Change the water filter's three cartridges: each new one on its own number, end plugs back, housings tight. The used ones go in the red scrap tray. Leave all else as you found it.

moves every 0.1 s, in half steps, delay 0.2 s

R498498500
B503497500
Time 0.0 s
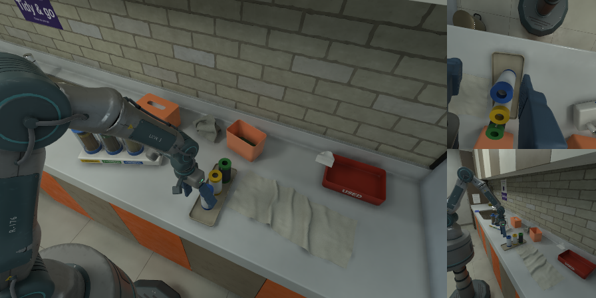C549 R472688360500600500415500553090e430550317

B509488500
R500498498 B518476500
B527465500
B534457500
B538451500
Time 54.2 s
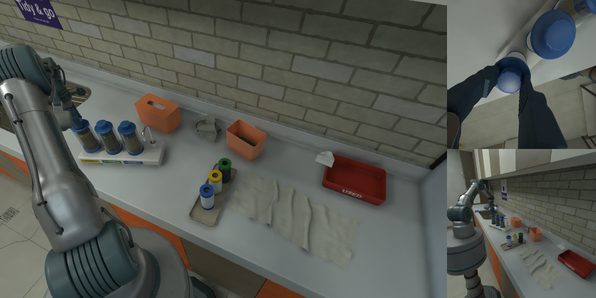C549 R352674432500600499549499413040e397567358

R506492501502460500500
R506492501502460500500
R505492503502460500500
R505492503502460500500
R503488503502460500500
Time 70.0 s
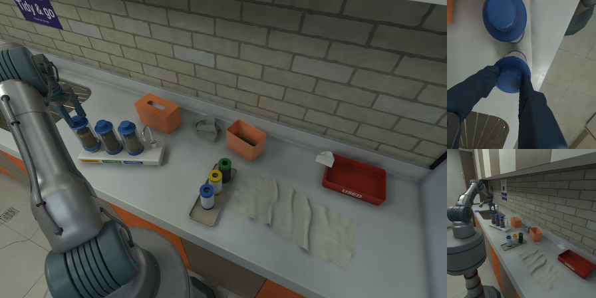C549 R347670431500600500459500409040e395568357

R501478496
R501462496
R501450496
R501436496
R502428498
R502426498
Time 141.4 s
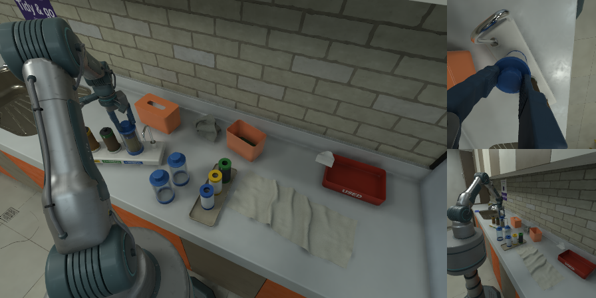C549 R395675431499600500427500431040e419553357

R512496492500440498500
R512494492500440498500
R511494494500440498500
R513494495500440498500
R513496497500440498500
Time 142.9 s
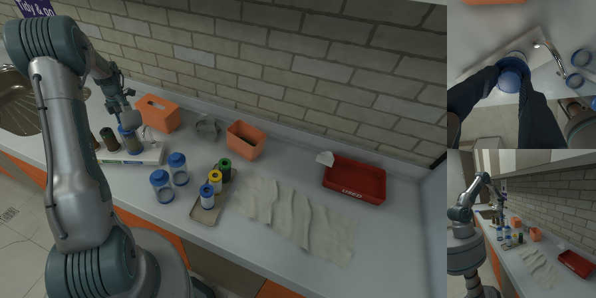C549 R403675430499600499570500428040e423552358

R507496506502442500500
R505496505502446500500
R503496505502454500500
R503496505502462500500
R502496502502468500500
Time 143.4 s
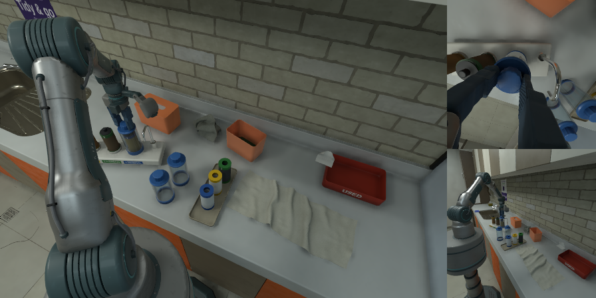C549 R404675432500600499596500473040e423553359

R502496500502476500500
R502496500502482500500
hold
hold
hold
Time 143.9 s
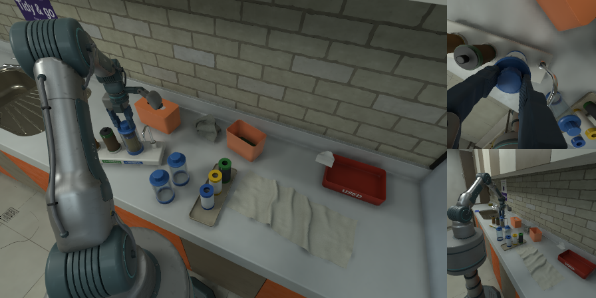C549 R404675434500600499600499499040e423554359

R501496496502500500515
R501496496502500500506
hold
hold
R500498498500500500509
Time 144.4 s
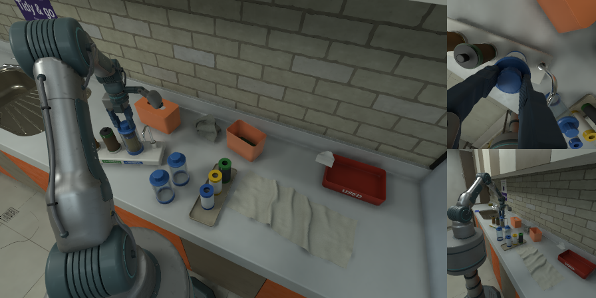C549 R404675434501600500600499500047e423554359

R502498498
hold
hold
R503496497
R505496497
R507496497
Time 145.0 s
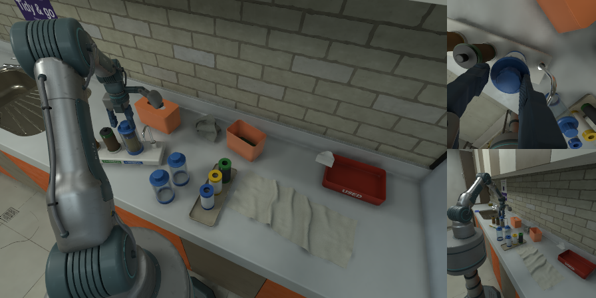C549 R405675434501600500600499500056e423554359

R509498498
R507498495500504500500
R504498493500514500500
R500496490500524500500
R499498487500534500500
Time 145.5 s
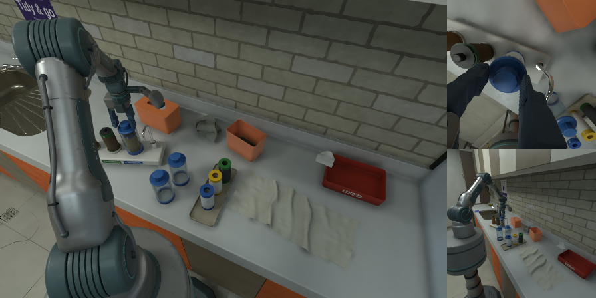C549 R406675434501600500600499499056e424554359

R497498485500546500500
R495496485500558500500
R494494482500568500500
R492496482500576500500
R490496481500580500500
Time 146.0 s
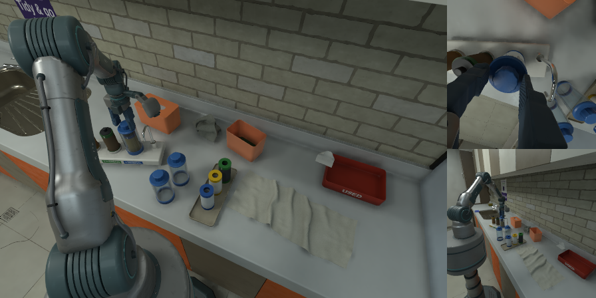C549 R405675432500600500594499466056e424552358

R487496483500582500500
R484496486500582500500
R484498488500582502500
R484498490500582502500
R483498492500582500500
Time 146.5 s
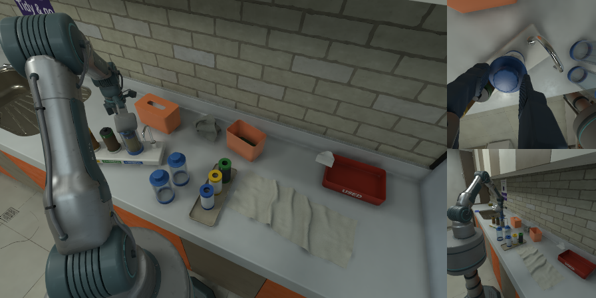C549 R403675428501600500550499414056e422551356

R480498496500582500500
R480498498500582500500
R482498500500582500500
R485496503502582500500
R486496507502582500500
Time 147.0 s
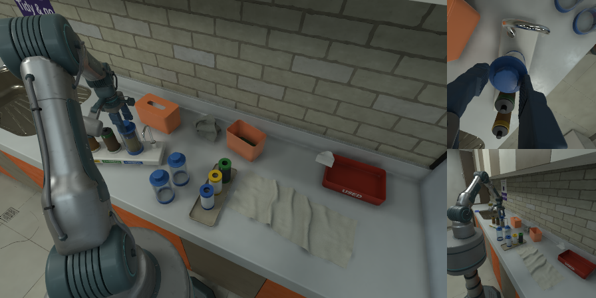C549 R398675427500600500480500402056e420551356

R486496509502584502500
R485498511500584502500
R489498512500582500500
R491498512500582500500
R495498515502582500500
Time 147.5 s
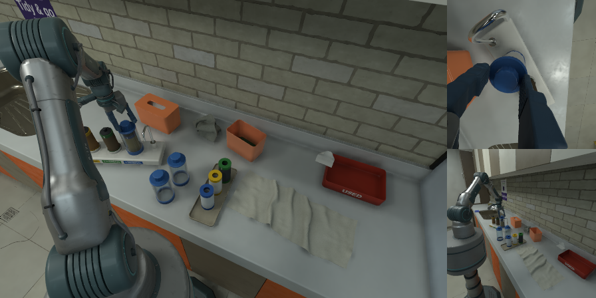C549 R394675430500600500420500440056e418553357

R499498516502582500500
R503498517502582500500
R504498517502582500500
R506496518502582500500
R509494514502582500500
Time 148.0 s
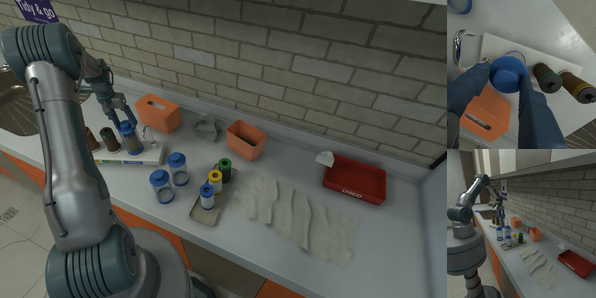C549 R393675435500600500400500509056e417557360

R511494515502582500500
R514496511500582500500
R514498509500582500500
R515498507500582500500
R516496503502582500500
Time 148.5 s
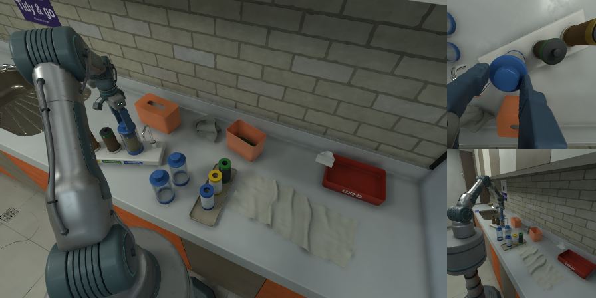C549 R395675439500600500431500573056e418559362

R518496502502582498500
R521496498500582498500
R519498496500580500500
R520496494500574500500
R516494493500562498500
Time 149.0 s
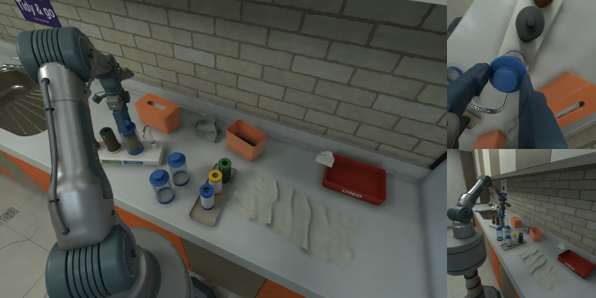C549 R399675441500600500497500600056e420559363

R512494492500552498500
R508498491500542500500
R508498493500530500500
R506498493500518500503
R502496492500508500500
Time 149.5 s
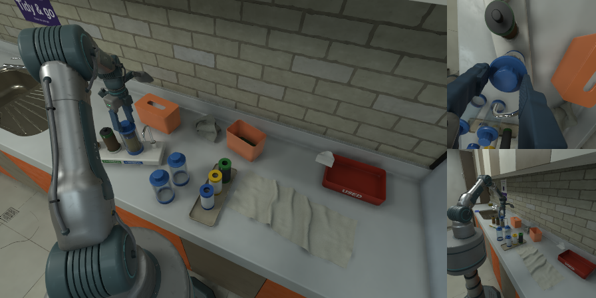C549 R403675440500600500548500588056e422558362

R498496491500502500494
R496496491
R498498491500500500487
hold
R499496494500500500493
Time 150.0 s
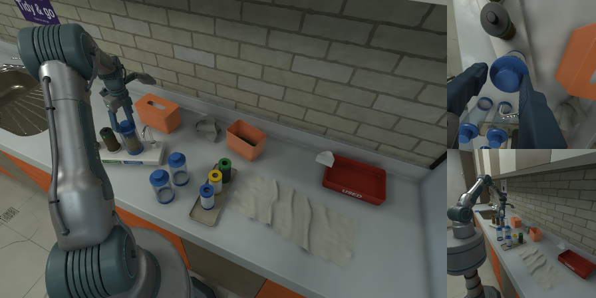C549 R403675439500600500555500583049e422557362

hold
hold
hold
R501496496500500500490
R501496496500500500490
R500496498500500500490
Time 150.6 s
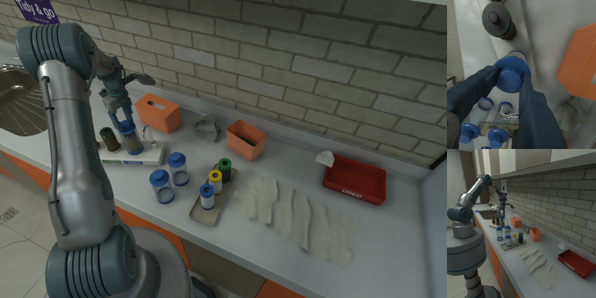C549 R402675438500600500555500583041e422557361

hold
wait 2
R500496498500494500500
R498496498500486500500
R498496500500478500500
R496496499500472500500
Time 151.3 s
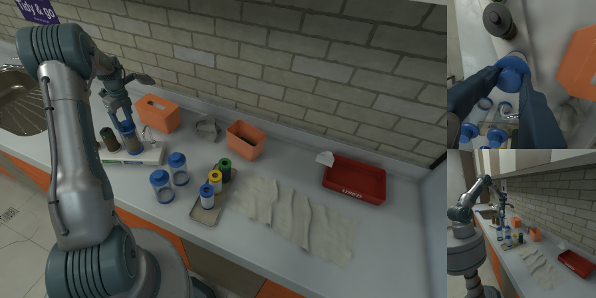C549 R402675438500600500553500585040e422557361

R494496499500466500500
R492496500502458500500
R492496500502450500500
R490496498500444500500
R490496498500440500500
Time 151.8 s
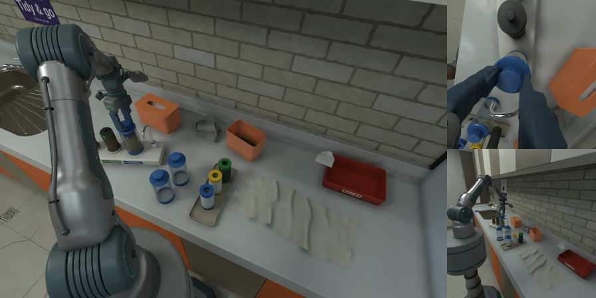C549 R401675439500600500526500597040e421557362

R489498496500440500500
R489498494500440502500
R490498492500442502500
R490498492500442502500
R490496490500440502500
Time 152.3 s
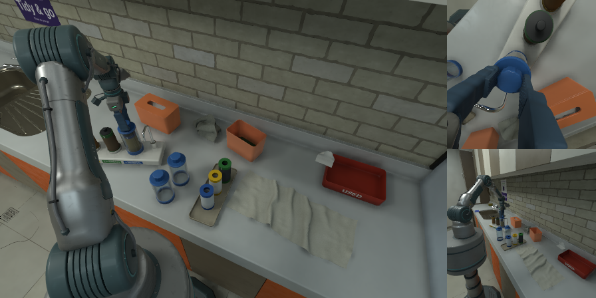C549 R399675439501600500479500598040e420558362

R490498490500440502500
R490498488500440502500
R492496488500442502500
R493496486500442502500
R495496487500440502500
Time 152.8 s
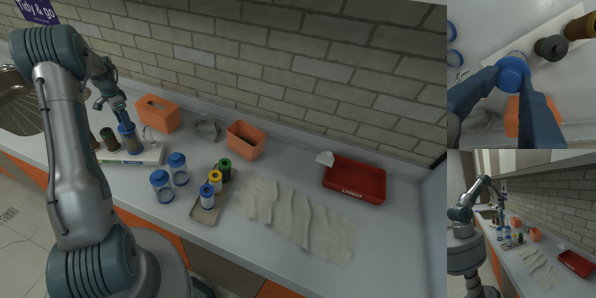C549 R396675438500600500429500570040e419558361

R495496487500440502500
R497496485500440502500
R499496485500442500500
R499496485500442500500
R501496486500442500500
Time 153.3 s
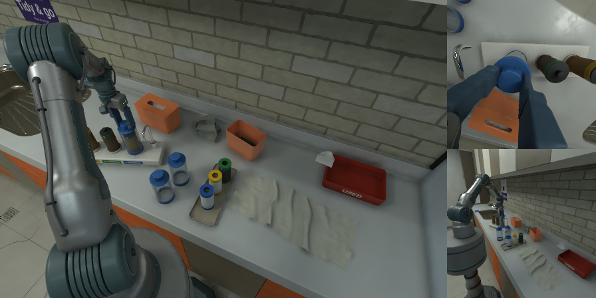C549 R394675436500600501403500524040e418556360

R501496484498440500500
R503496484498440500500
R505496485498440500500
R505496485498440500500
R507496487498440500500
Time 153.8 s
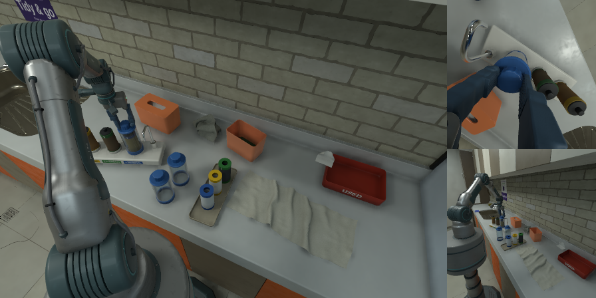C549 R394675433500600501404500472040e418554358

R507496487498442500500
R509496488498442500500
R511496488498442500500
R512496490500440500500
R512496490500440500500
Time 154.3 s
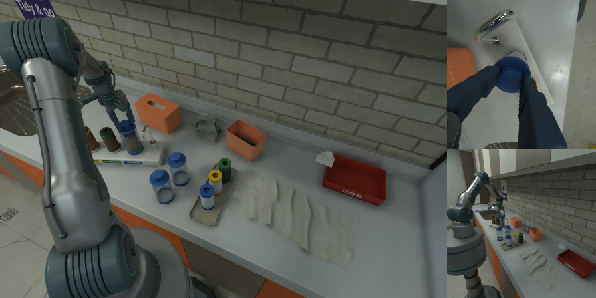C549 R396675431500600500431500428040e419553357

R514496493498440500500
R513496495498442498500
R513496495500442498500
R513496497500440498500
R515496497500440498500
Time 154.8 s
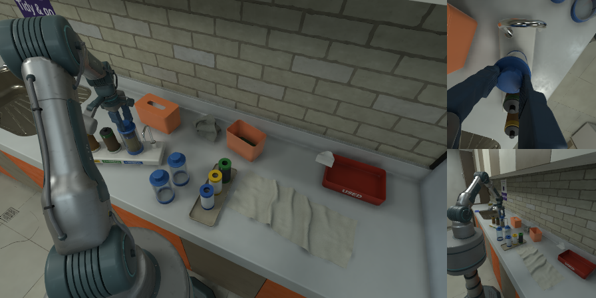C549 R398674429499600500477500403040e420552356

R515496499500440498500
R514496501500442498500
R512496501500442498500
R512496503500442498500
R512496503500440498500
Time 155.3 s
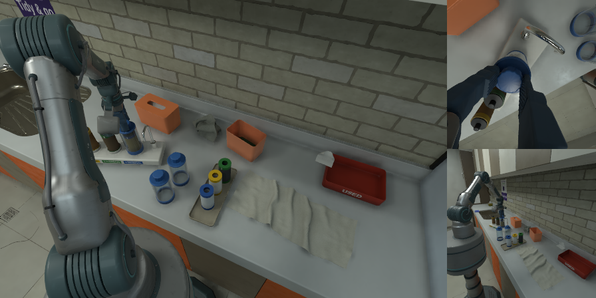C549 R400674429499600500529500404040e421551356

R511498504500440498500
R511498504502440498500
R511496506502440498500
R509496506502440498500
R507496508502442498500
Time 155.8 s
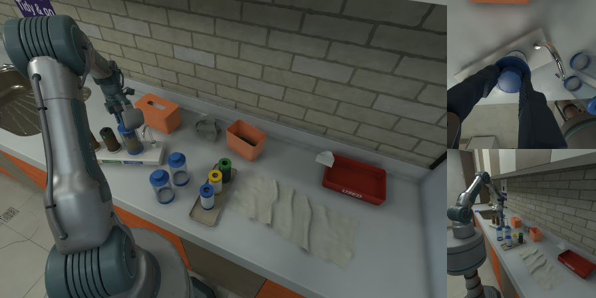C549 R403674430499600499574500433040e423552357

R507496508502442498500
R505496507502446500500
R505496507502452500500
R503496507502462500500
R503496505502468500500
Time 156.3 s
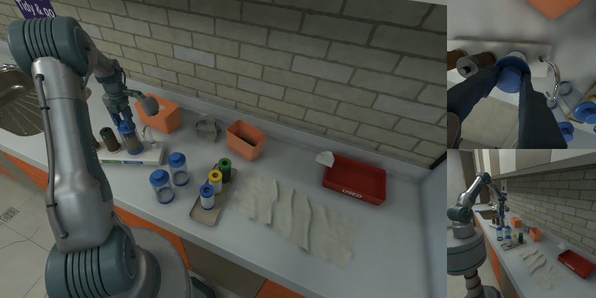C549 R404674432500600499597500477040e423553358

R502496502502476500500
R502496502502484500500
R502496500502492500500
hold
hold
